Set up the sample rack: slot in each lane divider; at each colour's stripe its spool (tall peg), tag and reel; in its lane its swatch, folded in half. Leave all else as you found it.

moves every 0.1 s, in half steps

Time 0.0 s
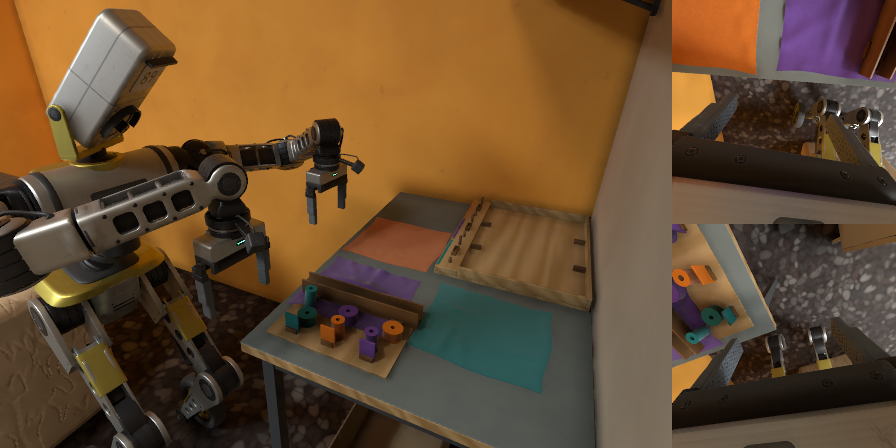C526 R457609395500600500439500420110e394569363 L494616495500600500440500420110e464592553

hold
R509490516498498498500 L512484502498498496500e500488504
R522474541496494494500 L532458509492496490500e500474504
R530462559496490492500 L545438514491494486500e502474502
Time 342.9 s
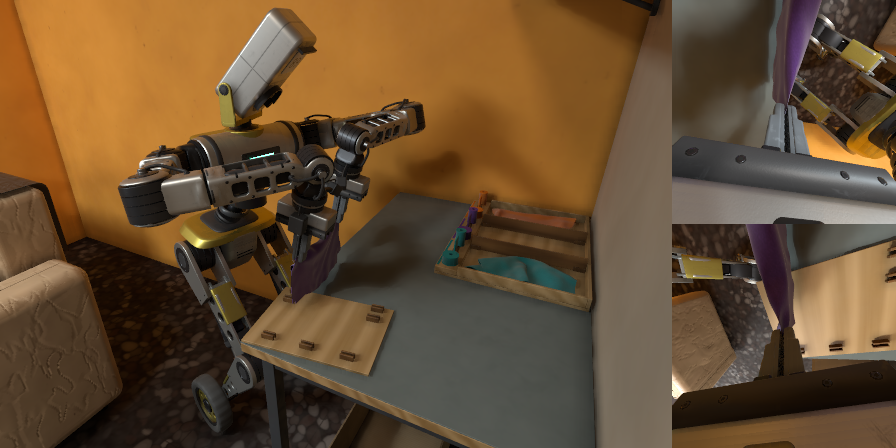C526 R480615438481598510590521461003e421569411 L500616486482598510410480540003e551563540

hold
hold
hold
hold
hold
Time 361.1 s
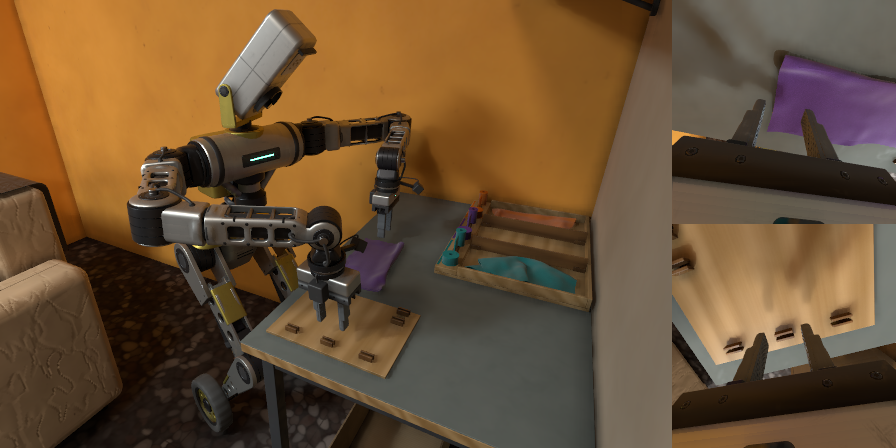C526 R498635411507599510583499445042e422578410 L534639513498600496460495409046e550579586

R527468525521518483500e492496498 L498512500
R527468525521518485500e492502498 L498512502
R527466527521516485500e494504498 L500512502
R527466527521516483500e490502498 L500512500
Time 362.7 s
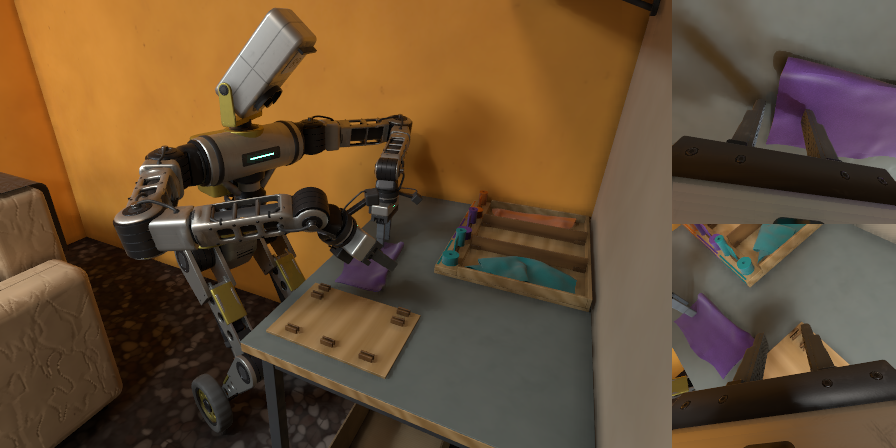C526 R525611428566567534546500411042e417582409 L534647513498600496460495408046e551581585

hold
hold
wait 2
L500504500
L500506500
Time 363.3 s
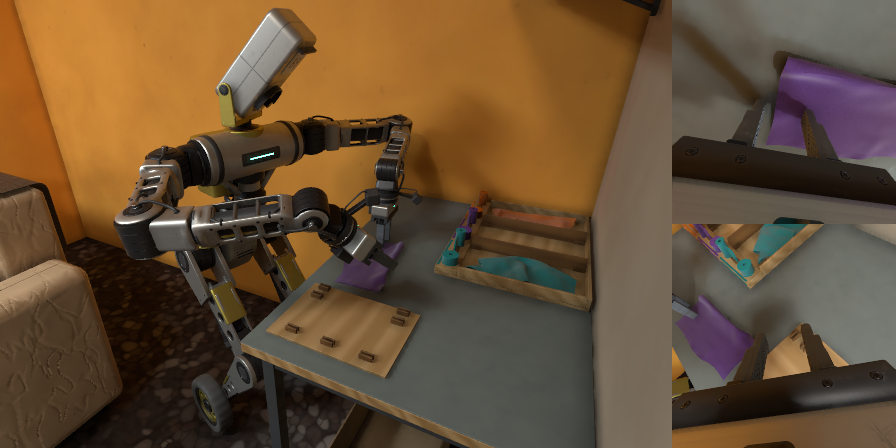C526 R525611428566567535546500411042e417583409 L534647513498600496460495408046e551581585

L500506500
L500506500
L500508500
L500508500
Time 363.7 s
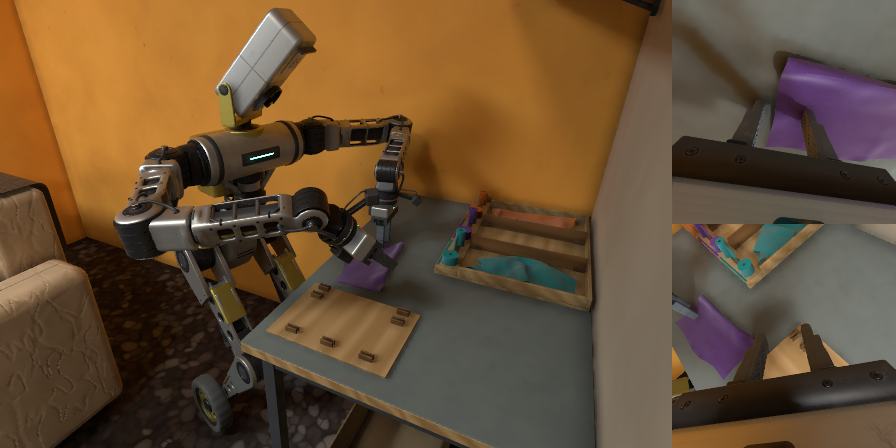C526 R525610428566567535546500411042e417583409 L534648513498600496460495408046e551582585

hold
L500506500500500500500
hold
hold
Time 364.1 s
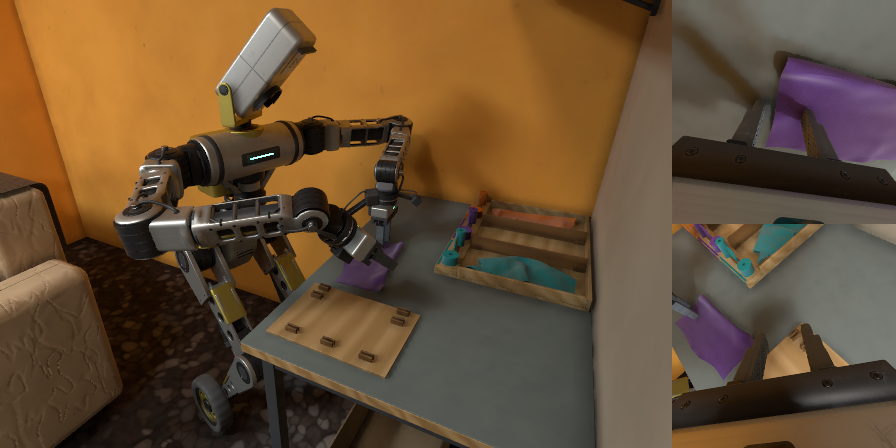C526 R525611428566567535546500411042e417583409 L534648513499600496460496408046e551582584

L498506496498500500488
L496506492
L494506490
L496506494500500502500
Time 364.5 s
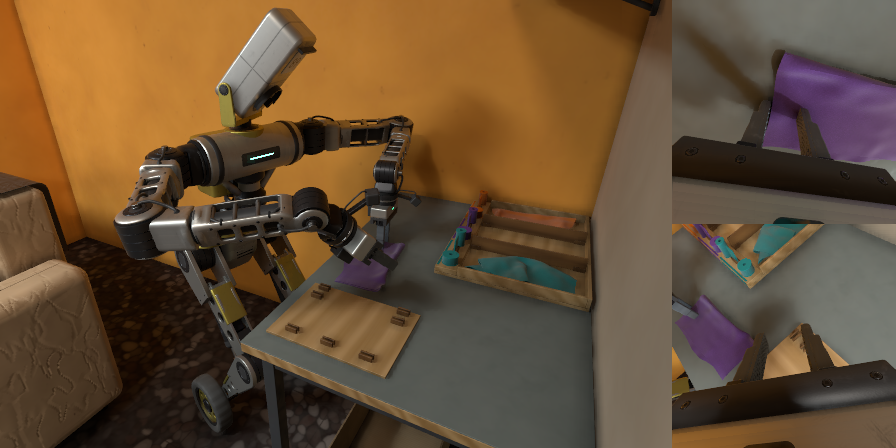C526 R525610428566567535546500411042e417583409 L533648512499600496460496408034e551582583

hold
hold
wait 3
L498506496500500500490
L496506490
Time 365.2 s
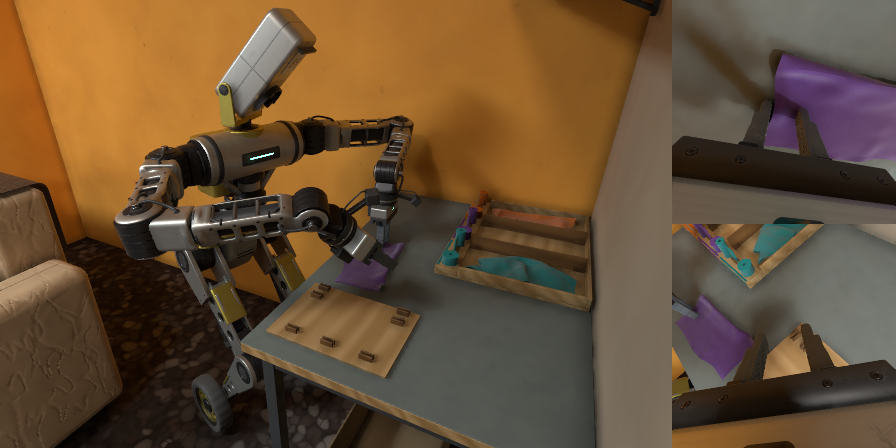C526 R525610428566567535546500411042e417583409 L533648511498600496460495409023e551582583

L496506492500500500497
L496506494500500500490
hold
L500506500500500500509
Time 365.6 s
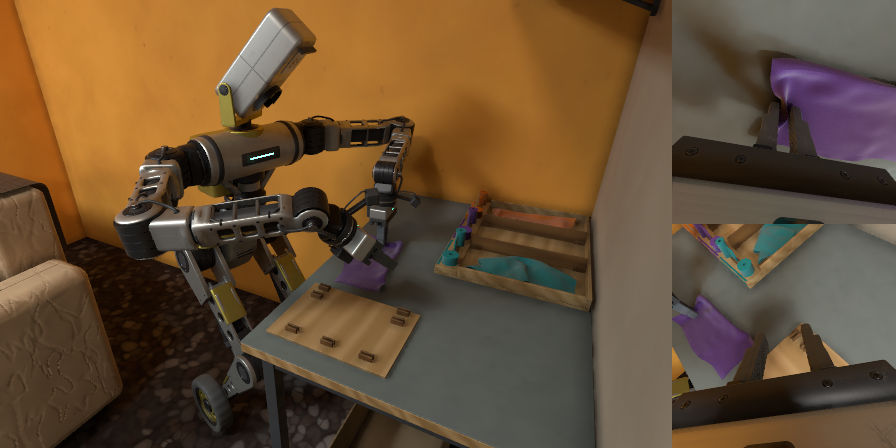C526 R525610428566567535546500411042e417583409 L532648510499600496460496408013e552582581

hold
hold
hold
hold
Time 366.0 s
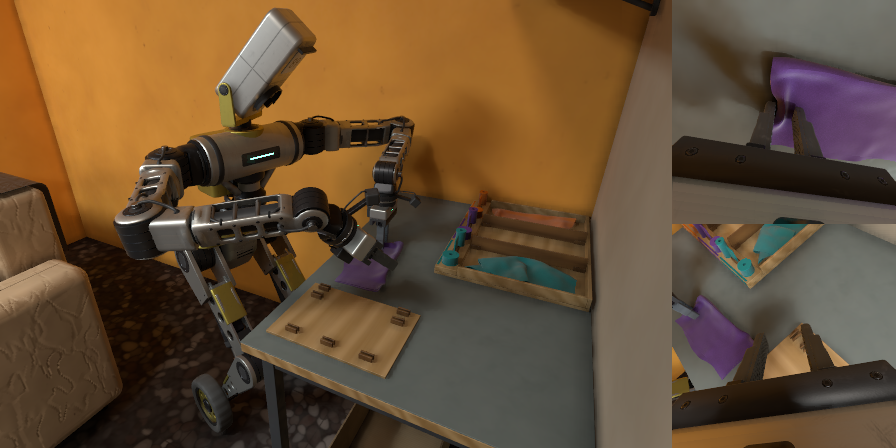C526 R525610428566567535546500411042e417583409 L533648510499600496460496408022e552582582

L498506498500500502490
L496506492
L496506492
hold
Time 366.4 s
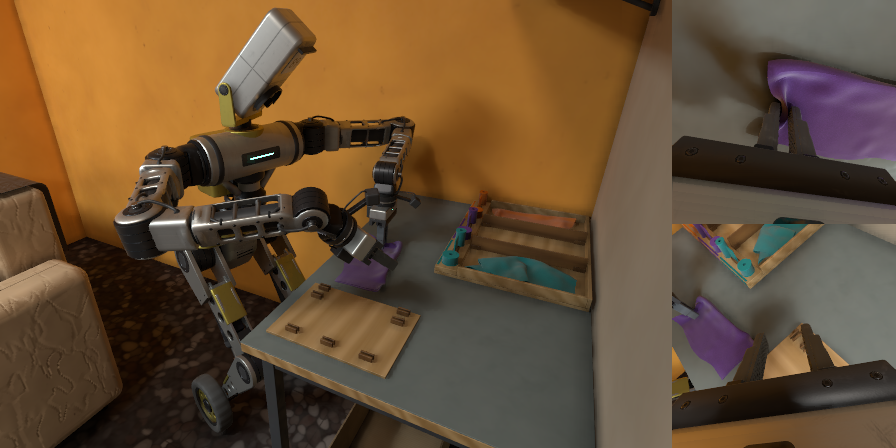C526 R525610428566567535546500411042e417583409 L532648509498600496460495408012e552582580

hold
L498506498
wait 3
L498504496500502500494
L496504494500502500494
L496504494500500500495
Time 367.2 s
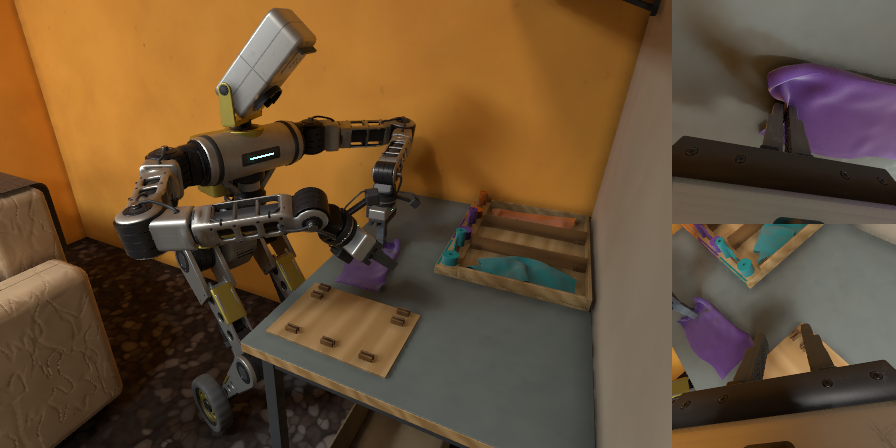C526 R525610428566567535546500411042e417583409 L532648509498600496459495409004e552582579

hold
hold
hold
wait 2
L500498500
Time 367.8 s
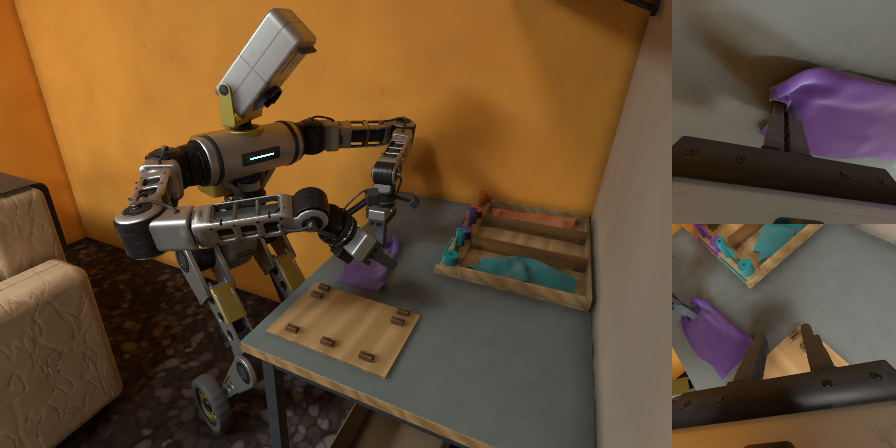C526 R525610428566567535546500411042e417583409 L532648508498600496460496409003e552582579

L500492500
L500488500
L498482500502498500500
L494468496504498500500
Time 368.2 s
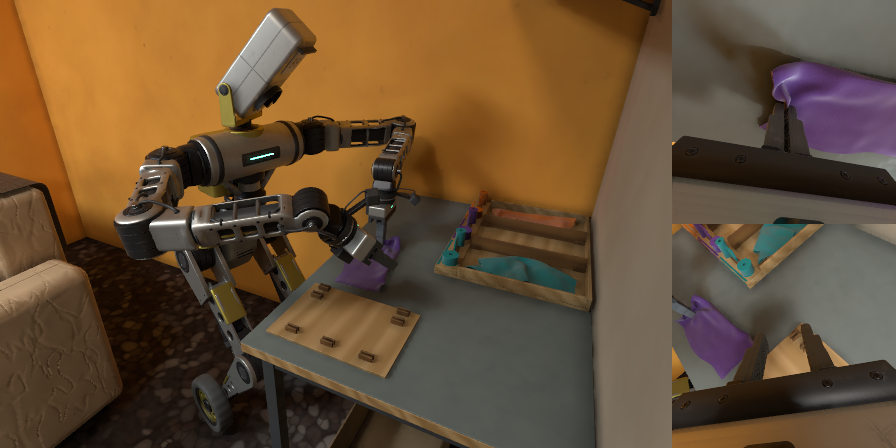C526 R525610428566567535546500411042e417583409 L531644508498600497460497408003e552581579

L492454490504500498500
L494448488504500498500
L497448486504500498500
L495452480
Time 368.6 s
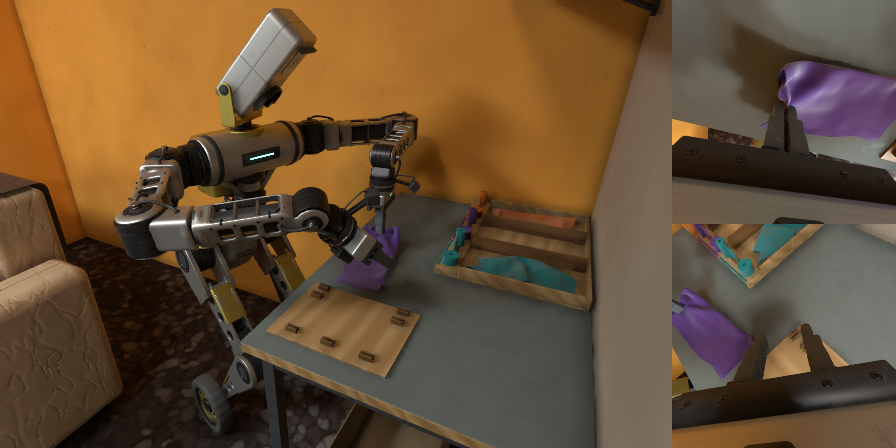C526 R525610428566567535546500411042e417583409 L530633505500600500460500408003e554578575

L491454474
L489456472
L489456470
L487454471
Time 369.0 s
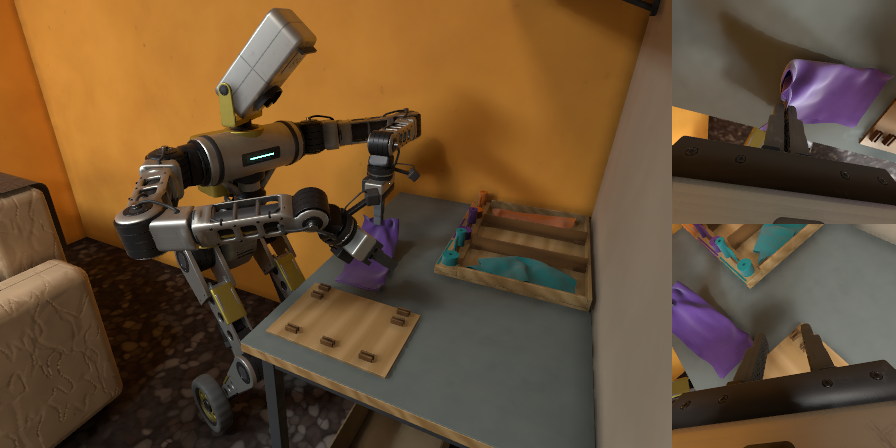C526 R525611428566567535546500411042e417583409 L528623499500600500460500408003e555574567

L487454473
L491470484
hold
hold
hold
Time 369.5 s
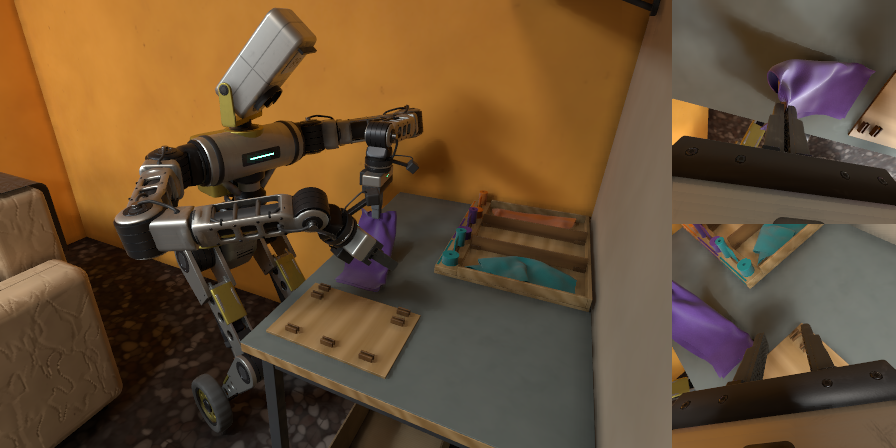C526 R525610428566567535546500411042e417583409 L526618496500600500460500408003e555571562

hold
hold
L495480484
L487460467e496472462
L484452461
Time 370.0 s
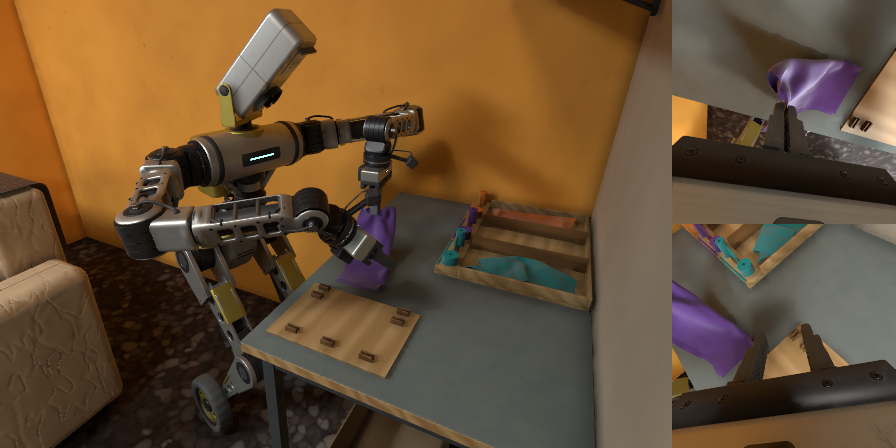C526 R525611428566567535546500411042e417583409 L525613492500600500460500408003e554568559

L485452463
L487450463
Re498492500 L489450466e497486476
L505452476494494492500e491472482
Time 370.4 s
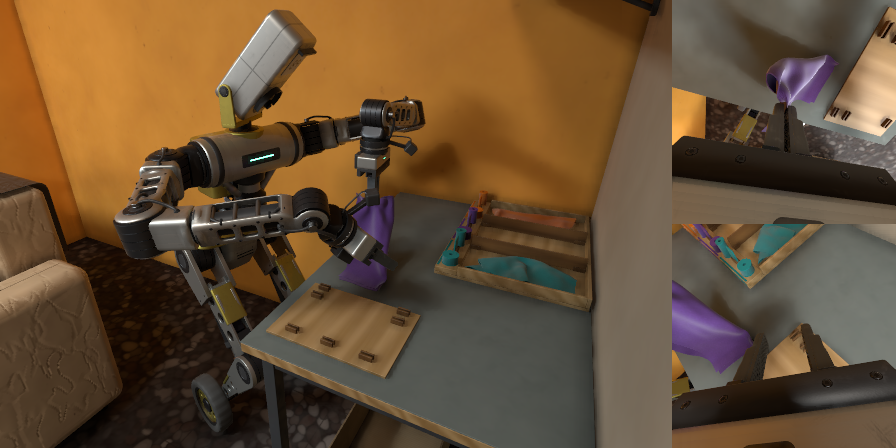C526 R525611428566567535546500411042e417582409 L522602485500600499461499408003e553563550

L520454489491488486500e492466502
L528450493489486482500
L530452493489486482500
L528450491487486481500
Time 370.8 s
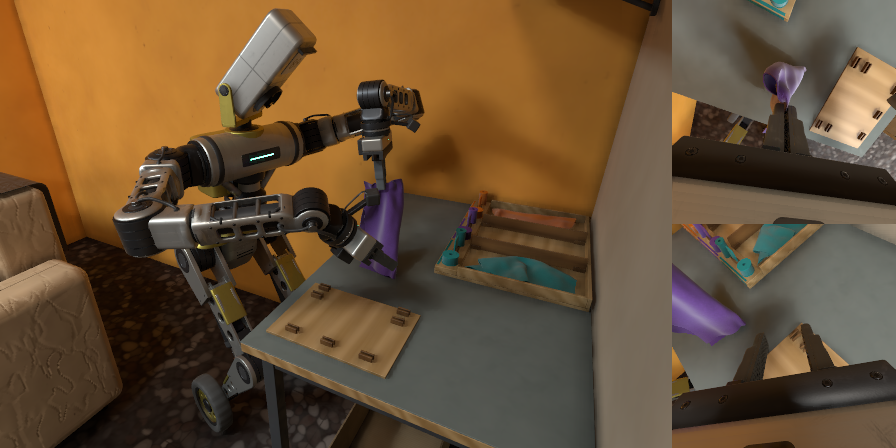C526 R525611428566567535546500411042e417581409 L528592483514599492470496405003e551556550

L528450495487486481500
L534462503487482485500
L540474512486480491500
L543482516486478493500
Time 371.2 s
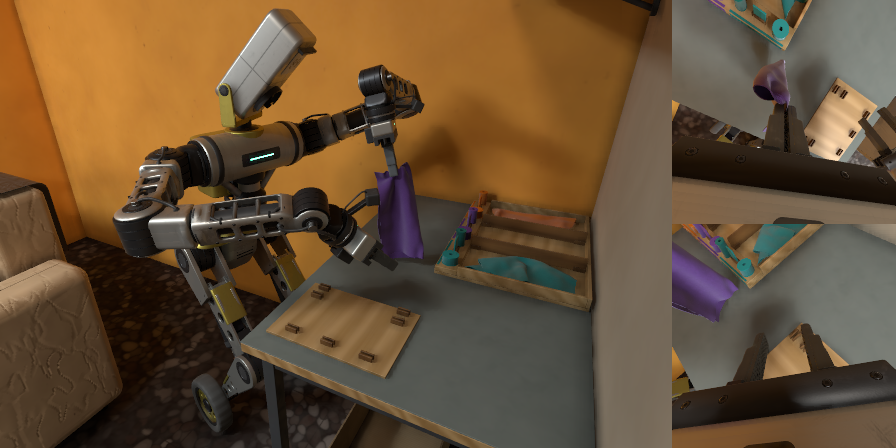C526 R525611428566567535546500411042e417581409 L536584484524596485483489402003e550553554

L541482516486478493500
L541484516486478493500
L543484516486478493500
L545484516486478493500
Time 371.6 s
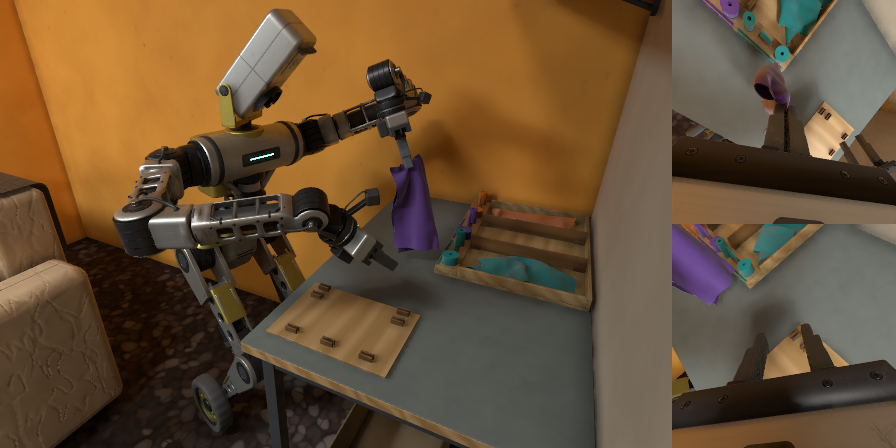C526 R525611428566567535546500411042e417581409 L545581488532593479498479402003e551555562

L545482516486478493500
L543482518486478493500
L541482518486478493500
L541482518484478493500e495502530
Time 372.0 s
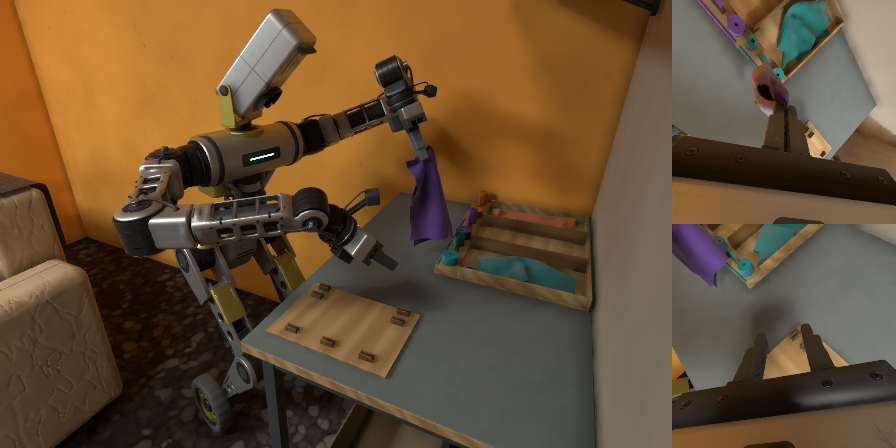C526 R525611428566567535546500411042e417581409 L554577491540588476513469406003e551556568

L541482516484478493500e495500530
L543480518486478493500
L545482518486478495500
L553490514482480495500
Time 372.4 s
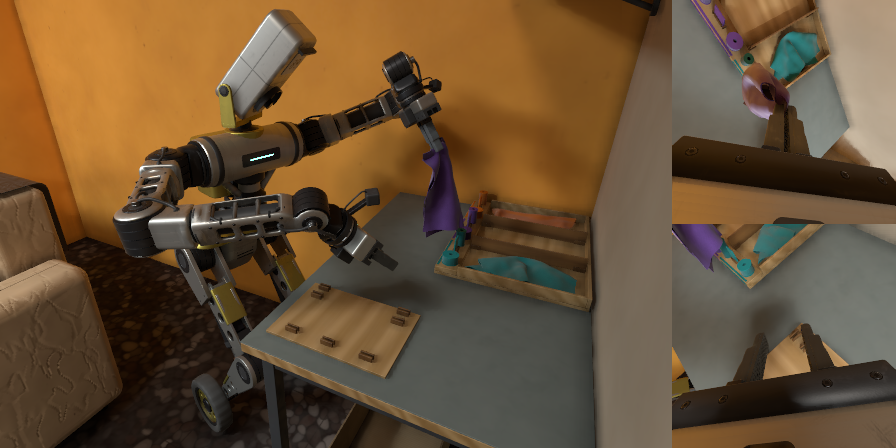C526 R525610428566567535546500411042e417582409 L564573495547584473526457413003e550557574

L562496512478480495500
L565498515478480495500
L565496519478480495500
L565496517478482495500
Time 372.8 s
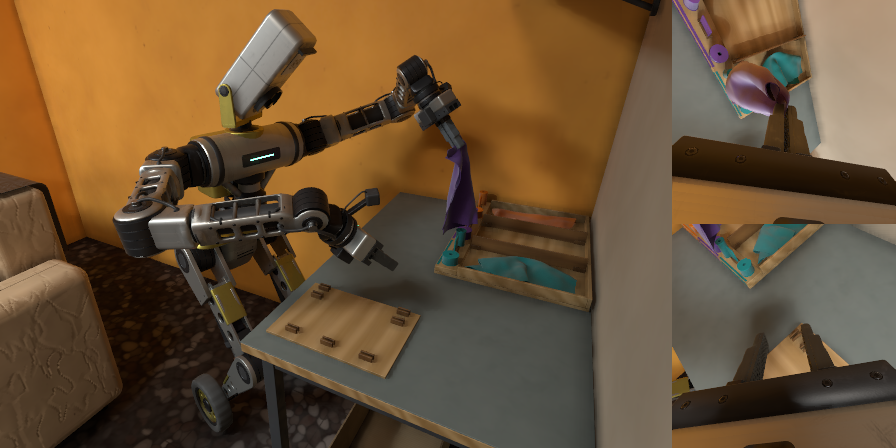C526 R525611428566567535546500411042e417582409 L578572499555577468536443426003e550562580

L563498517476482497500
L563496515476480497500
L563496515478480495500
L565498515478480495500
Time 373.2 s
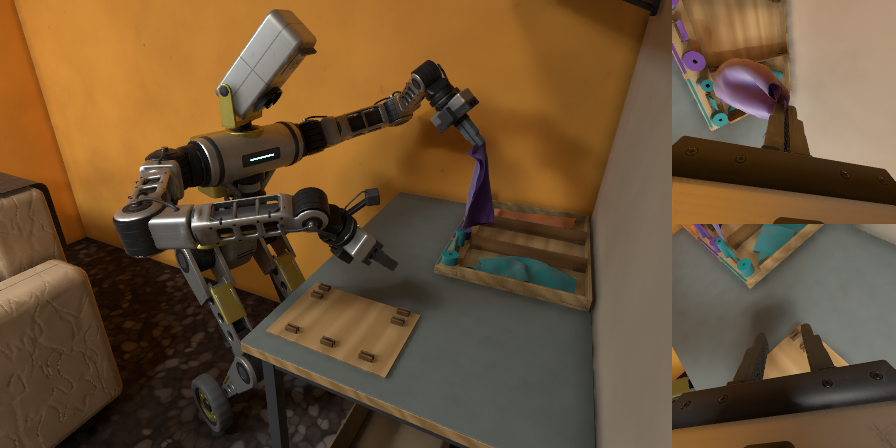C526 R525611428566567535546500411042e417582409 L592572502562570464544431443003e549566585

L565500517476480495500
L567496519476480495500e493508520
L569496519478482495500
L572496505482488493500
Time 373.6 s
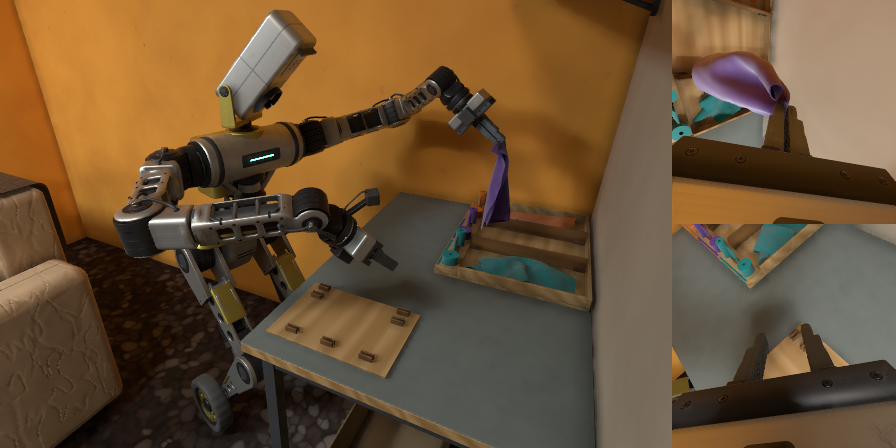C526 R525611428566567535546500411042e417582409 L607571506569561462548421461003e548568588

L575502489486494491500
L575502481488498488500
L575504483488498488500
L573504487488498488500
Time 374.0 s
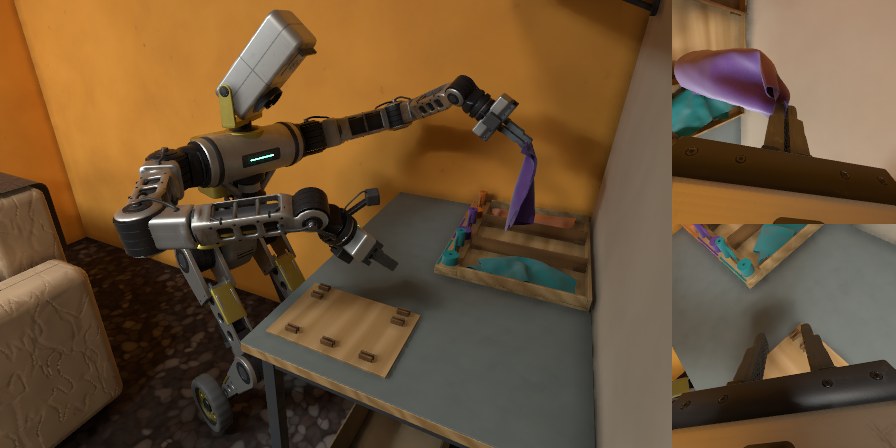C526 R525610428566567535546500411042e417582409 L623572503575552458543415470003e550570585

L571504487488498488500
L569506487488498490500
L571506487488496490500
L571506487488496488500
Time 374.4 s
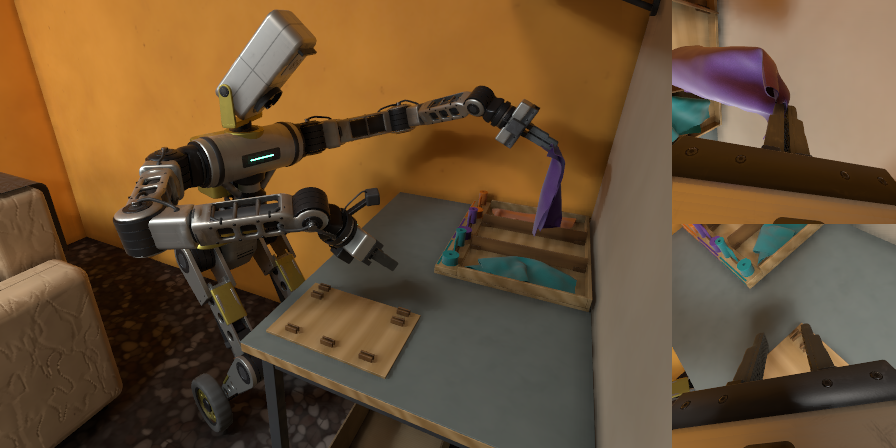C526 R525610428566567535546500411042e417582409 L639573500579542456537409478003e552571579

L569508485488498488500e509500464
L561516482490500490500
L549524480494500490500
L543528476494500490500
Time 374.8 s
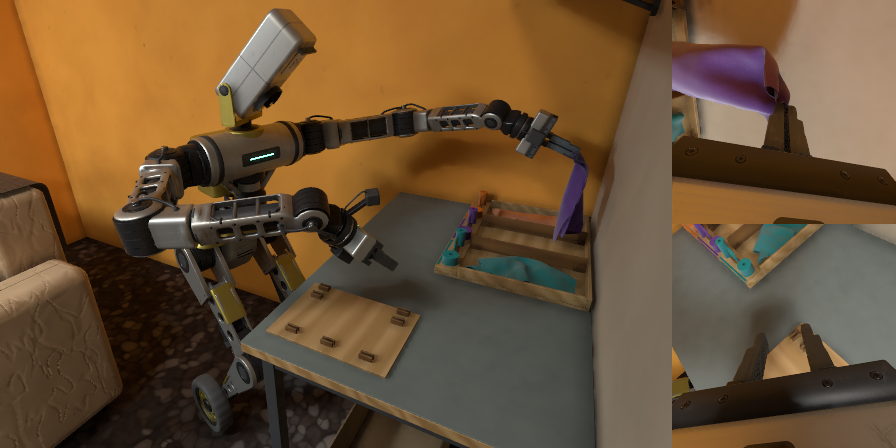C526 R525611428566567535546500411042e417581409 L651577497583534455529406484003e554572571

L541524474494500490500
L541526474494500490500
L539526478494500490500
L525516487
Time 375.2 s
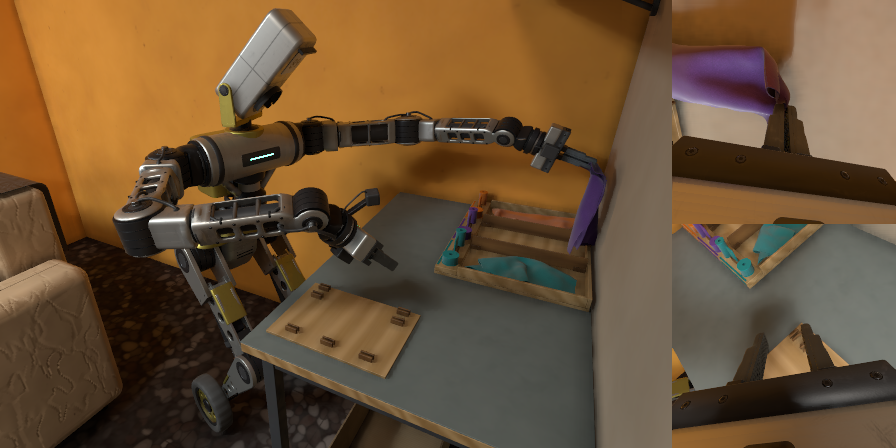C526 R525611428566567535546500411042e417581409 L660583492585526453523403488003e555576561

L508504496
hold
hold
hold
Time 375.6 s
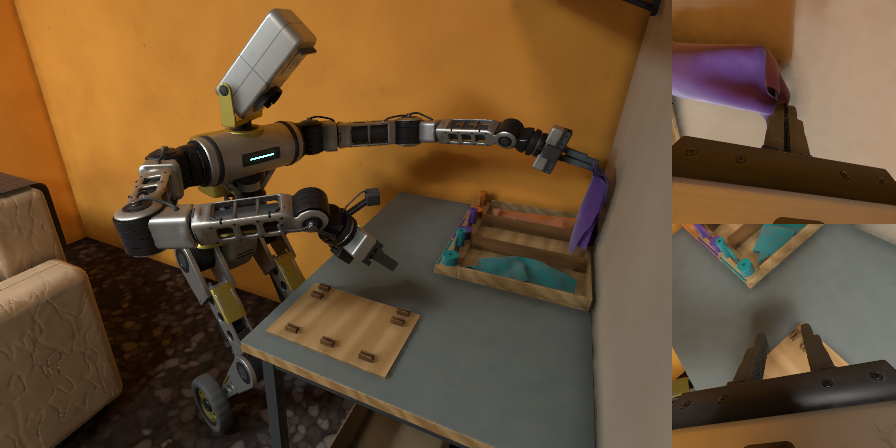C526 R525611428566567535546500411042e417581409 L660583492585526453523403488003e555576559

hold
hold
hold
hold
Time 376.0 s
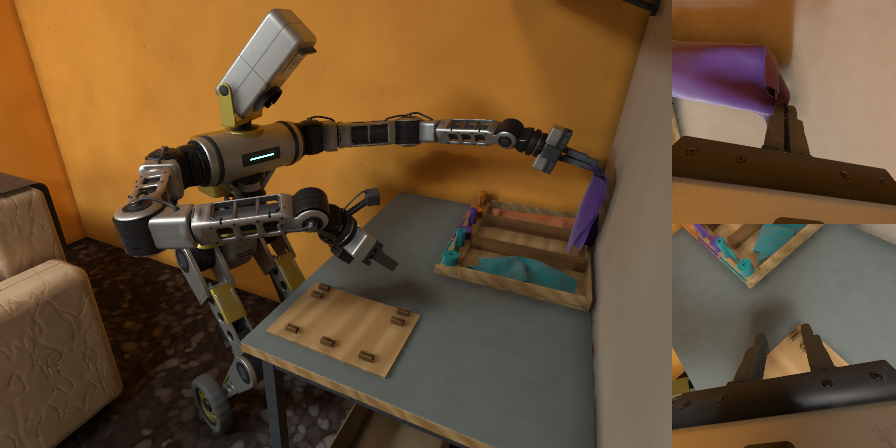C526 R525611428566567535546500411042e417581409 L660583492585526453523403488003e555576559

hold
hold
hold
hold
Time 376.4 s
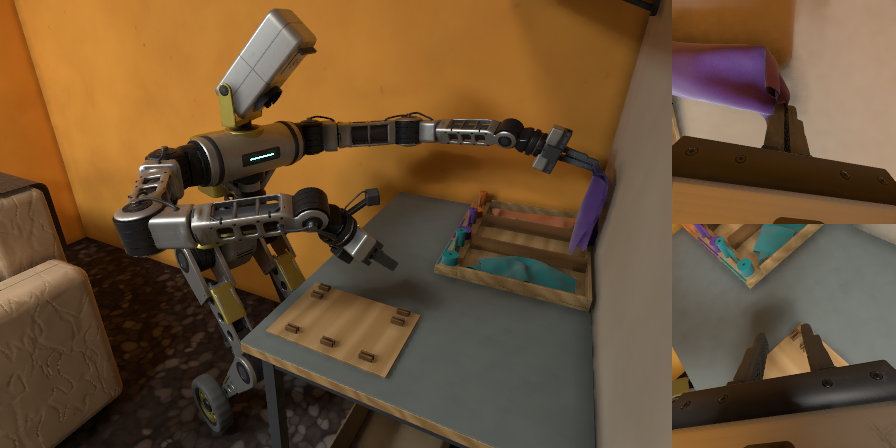C526 R525611428566567535546500411042e417581409 L660583492585526453523403488003e555576559

hold
hold
hold
hold
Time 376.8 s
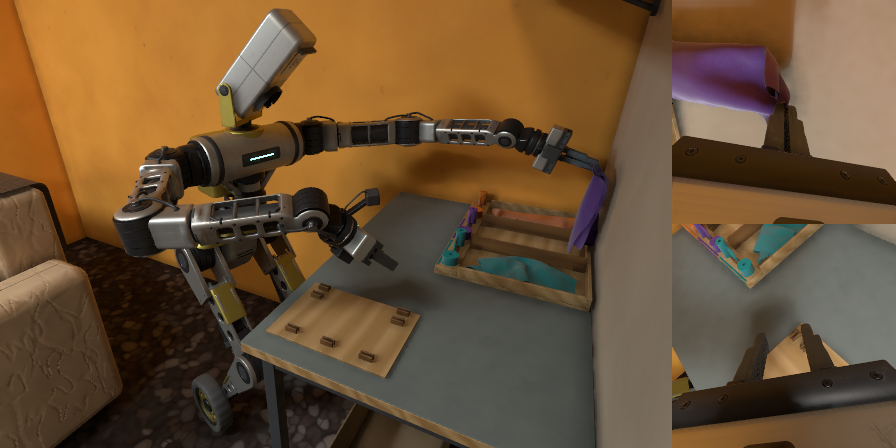C526 R525611428566567535546500411042e417581409 L660583492585526453523403488003e555576559

hold
hold
hold
hold
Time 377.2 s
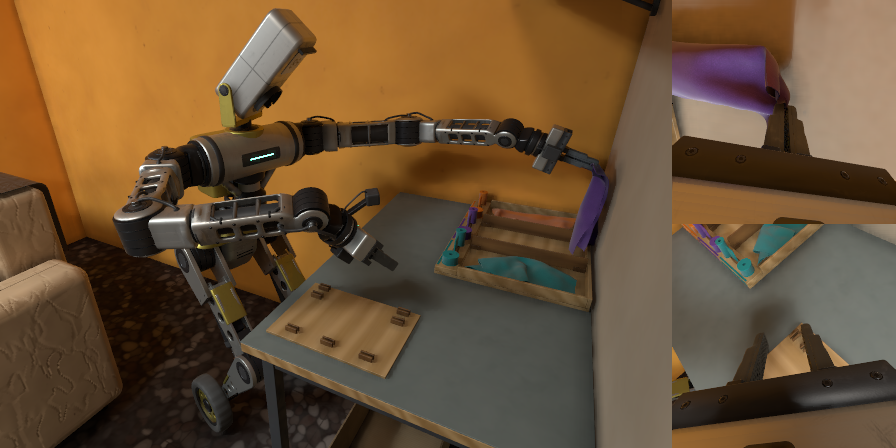C526 R525611428566567535546500411042e417581409 L660583492585526453523403488003e555576559

hold
hold
hold
hold
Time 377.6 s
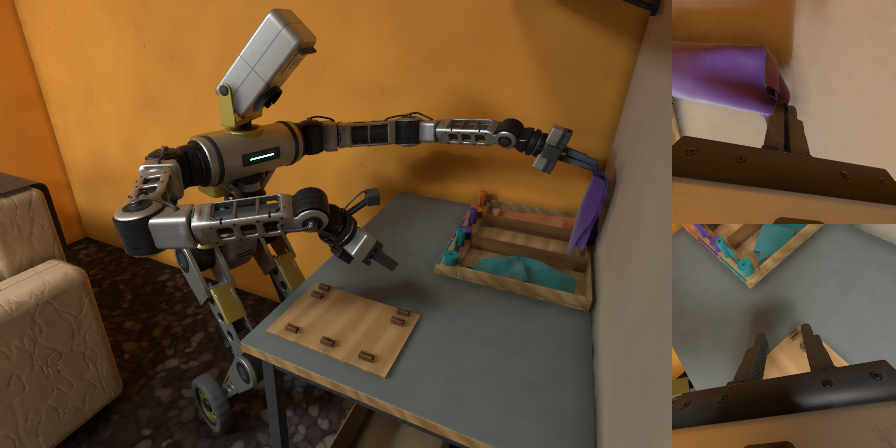C526 R525611428566567535546500411042e417581409 L660583492585526453523403488003e555576559

hold
hold
hold
L510506494498500496500
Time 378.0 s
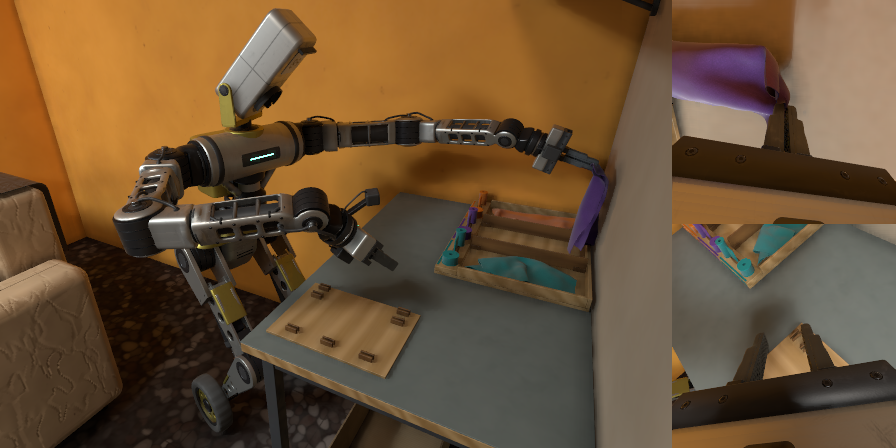C526 R525610428566567535546500411042e417581409 L660583492585525453522403488003e555576559

L520512491496500494500
L524514489496500492500
L520512491496500492500
L510518496
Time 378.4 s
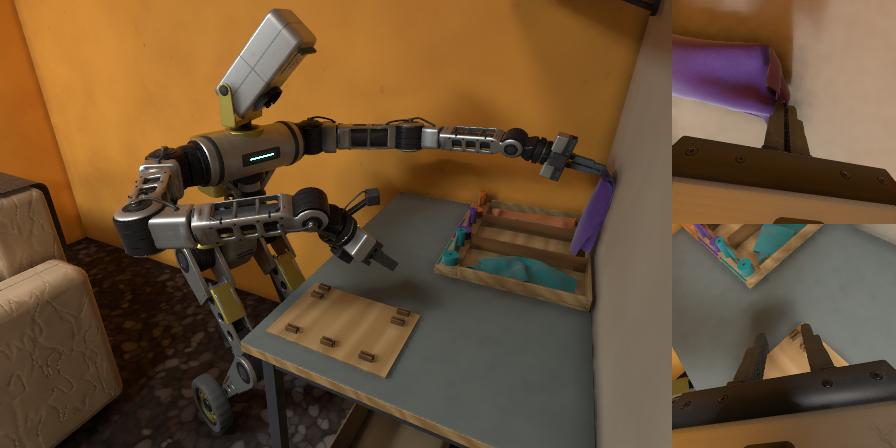C526 R525611428566567535546500411042e417581409 L664586489586520453517402490003e555578552

L498524504
L486526511502500504500
L477524515504500510500
L471524517507500514500
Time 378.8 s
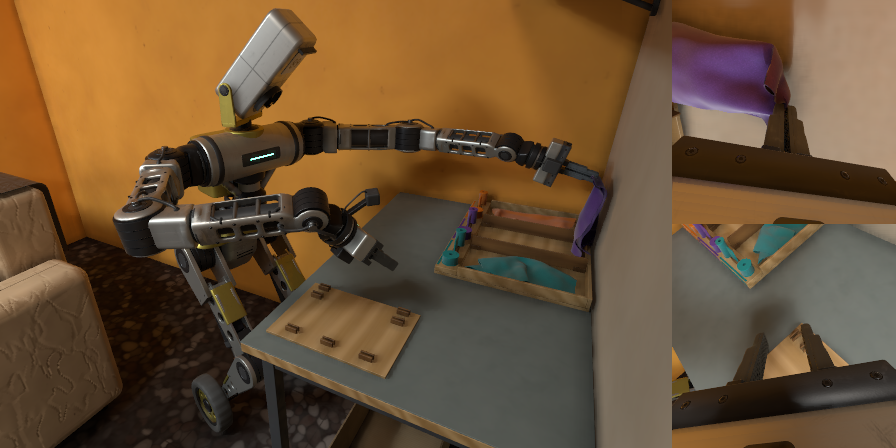C526 R525610428566567535546500411042e417581409 L661591492585524453522403489003e555580558

Re500500498 L465528519509500514500e500492548
L463532521509500516500
L463532521509500516500
L465530517509500518500
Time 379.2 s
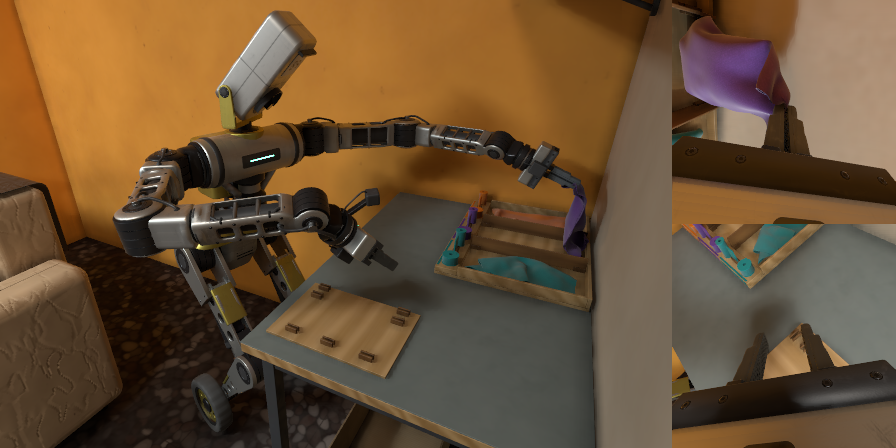C526 R525610428566567535546500411042e417581409 L653598496581537455533407482003e555579567

L469532515509500518500
L473532513511500518500
L473534513511500518500
L471532515509500518500
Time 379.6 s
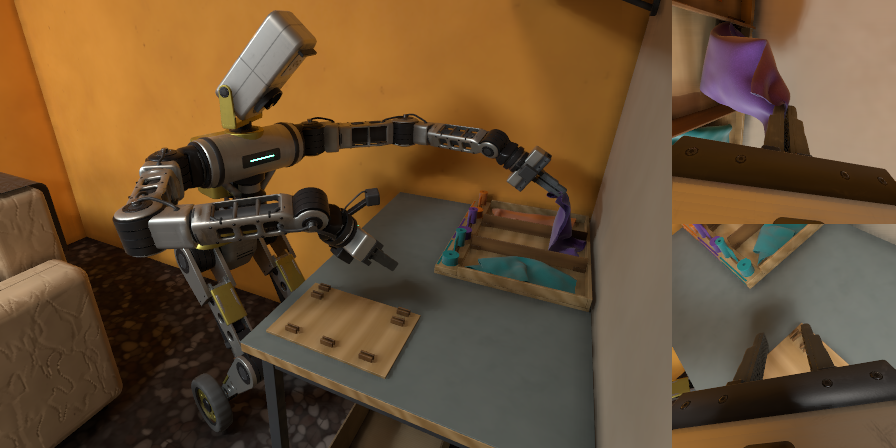C526 R525611428566567535546500411042e417581409 L647605499575551459545414475003e554579571

L471530517509500520500
L469530515511500520500
L467530515511500518500
L469532517511500518500
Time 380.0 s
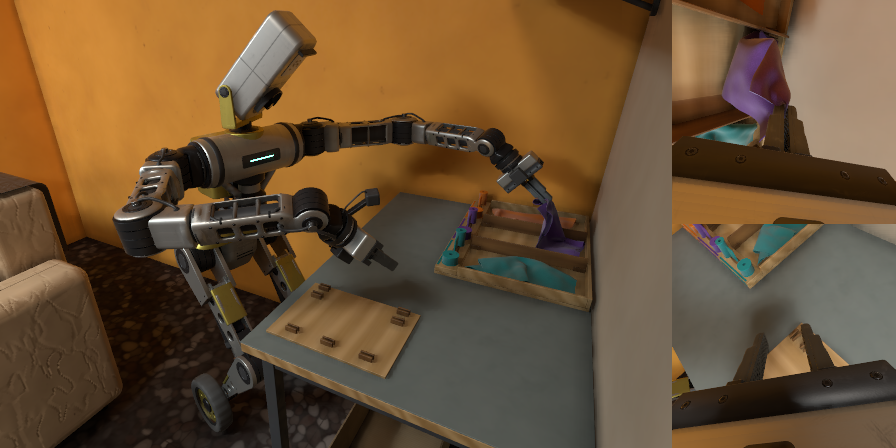C526 R525611428566567535546500411042e417581409 L640611502567564464557424469003e554579574

L471532517509500518500
L471534517509500518500
L471536517511500518500
L471536517511500518500e500496502
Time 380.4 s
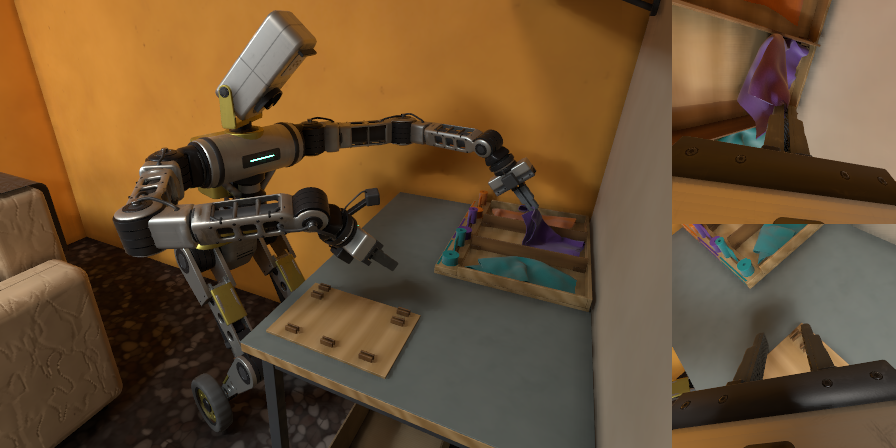C526 R525610428566567535546500411042e417581409 L634618506558575469566434464003e553579576

Re498504500 L471536517509500518500e500494504
L469536519509500518500
L471534519511500520500
L473534517511500520500
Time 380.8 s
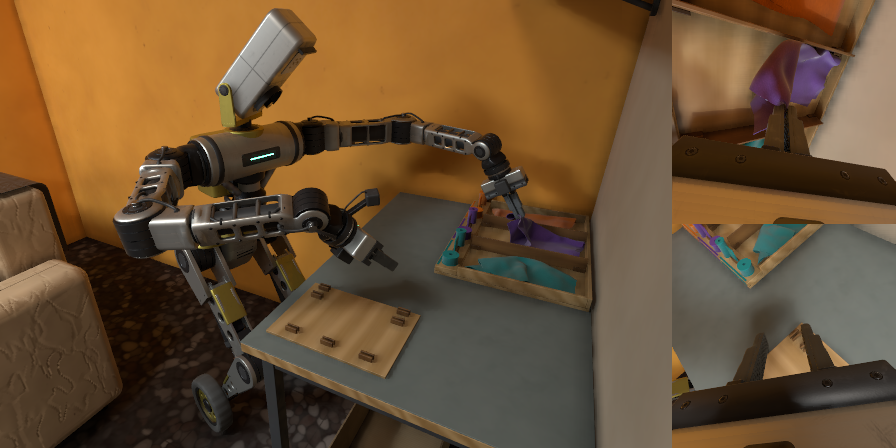C526 R525611428566567535546500411042e417582409 L628626510546585475575447460003e553579576

L475534515509500518500
L475534513509500518500
L473534513511500520500
L473534513511500520500
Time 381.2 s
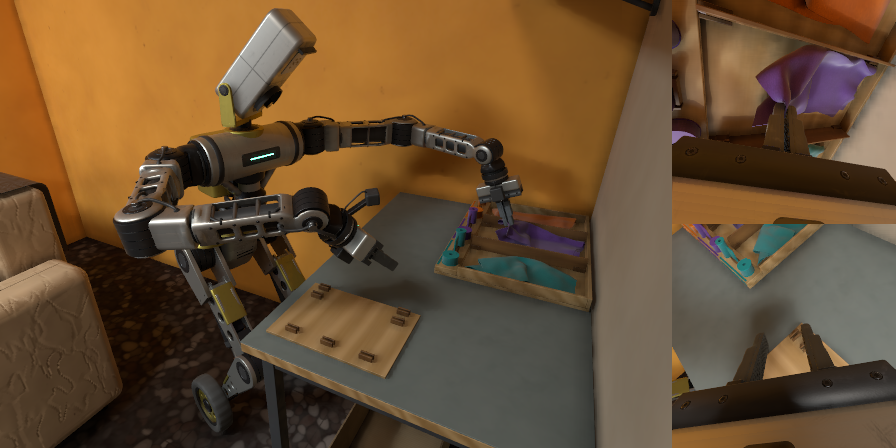C526 R525611428566567535546500411042e417582409 L622633513533592481581462456003e554580575

L477532513511500518500
L486520507
hold
hold
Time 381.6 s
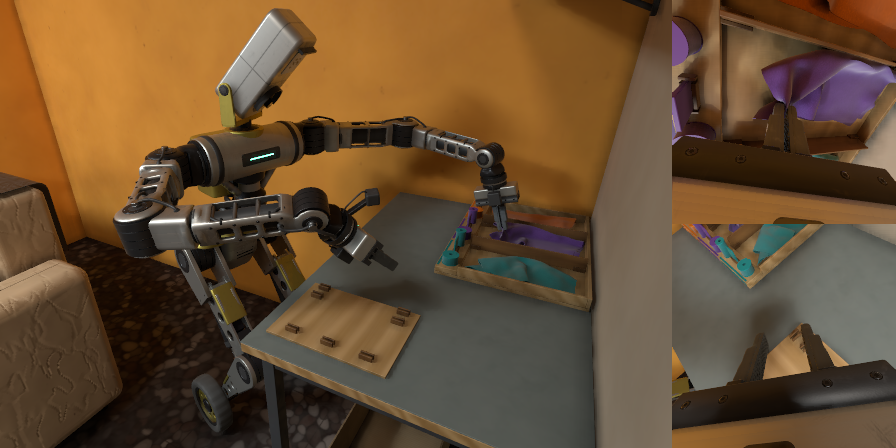C526 R525610428566567535546500411042e417582409 L620637514527595485583469455003e554581573

hold
L492508504502500506500
L480516505506500510500
L474520505506500510500
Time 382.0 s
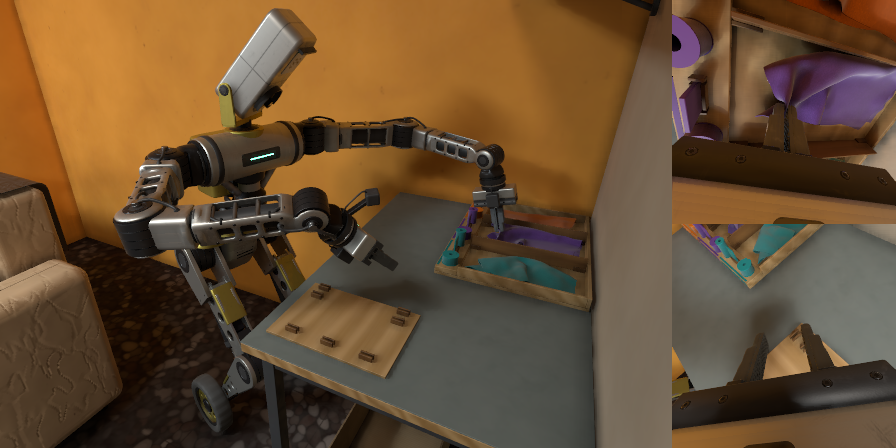C526 R525611428566567535546500411042e417582409 L617639515523596487585474454003e554581573

L474520505506500510500
L478516507506500510500
L482510505506500510500
L484508503506500508500
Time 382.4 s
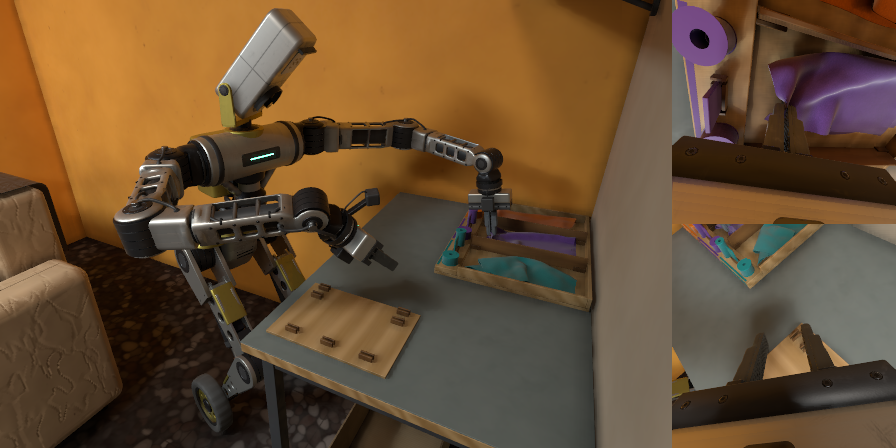C526 R525611428566567535546500411042e417582409 L613642516516598491586482453003e554582573

L486508501504500508500
L490506500
hold
hold
hold
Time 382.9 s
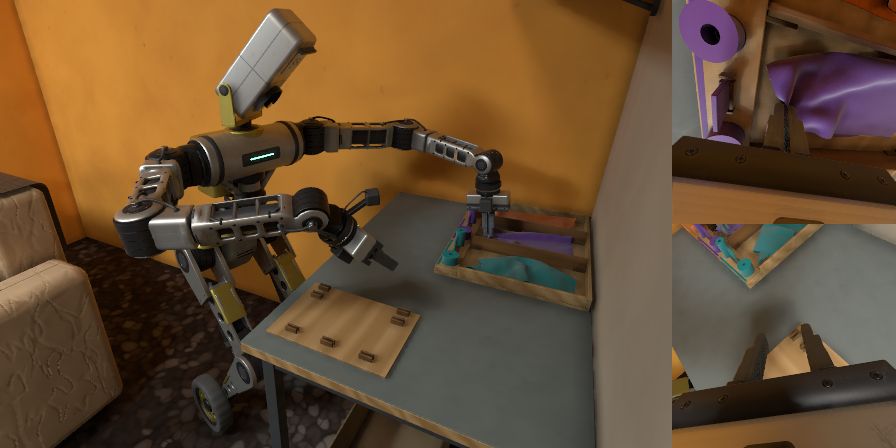C526 R525611428566567535546500411042e417582409 L611643516513599492587484453003e554582572

L502498502502502500529
L502496502
L502490500
L500482498
